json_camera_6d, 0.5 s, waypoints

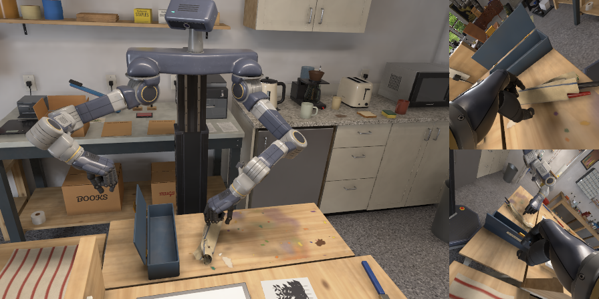R -363 120 969, 4 89 45, 98 -13 17, 5, tips 15 32 124, 15 61 126, 6 44 74, -10 40 66, -21 39 59. L -23 250 1093, -5 90 44, 98 -4 20, 32, tips 15 -14 124, 15 -79 125, 6 -44 75, -10 -40 66, -21 -39 60. Base. Camera 777, 5 -90 -44
{"right": {"position": [-0.363, 0.120, 0.969], "rotation": [-0.209, -0.435, 0.876, 0.977, -0.129, 0.169], "gripper": 0.005, "thumb": [0.015, 0.032, 0.124], "index": [0.015, 0.061, 0.126], "middle": [0.006, 0.044, 0.074], "ring": [-0.010, 0.040, 0.066], "little": [-0.021, 0.039, 0.059]}, "left": {"position": [-0.023, 0.250, 1.093], "rotation": [-0.193, -0.438, 0.878, 0.980, -0.038, 0.197], "gripper": 0.032, "thumb": [0.015, -0.014, 0.124], "index": [0.015, -0.079, 0.125], "middle": [0.006, -0.044, 0.075], "ring": [-0.010, -0.040, 0.066], "little": [-0.021, -0.039, 0.060]}, "base": [0.000, 0.000, 0.000]}

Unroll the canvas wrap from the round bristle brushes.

{"right": {"position": [-0.336, 0.126, 0.987], "rotation": [-0.183, -0.439, 0.880, 0.983, -0.110, 0.150], "gripper": 0.006, "thumb": [0.015, 0.032, 0.124], "index": [0.015, 0.062, 0.126], "middle": [0.006, 0.044, 0.074], "ring": [-0.010, 0.040, 0.065], "little": [-0.022, 0.039, 0.059]}, "left": {"position": [-0.033, 0.253, 1.083], "rotation": [-0.180, -0.441, 0.879, 0.982, -0.032, 0.185], "gripper": 0.030, "thumb": [0.015, -0.017, 0.124], "index": [0.015, -0.077, 0.125], "middle": [0.006, -0.043, 0.075], "ring": [-0.010, -0.040, 0.066], "little": [-0.021, -0.039, 0.060]}, "base": [0.000, 0.000, 0.000]}
